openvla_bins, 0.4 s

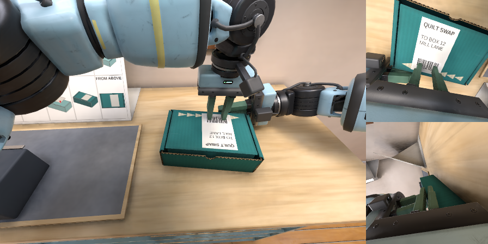R 113 -31 407, -98 12 17, 20 69 70, 7. L 88 -20 370, 0 70 72, -100 -2 2, 26. Base. Head -3 46. Camera 1181, 0 -70 -72

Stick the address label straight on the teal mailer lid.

128 128 128 128 128 128 19 129 124 132 128 128 128 60 128 128 128 128 128
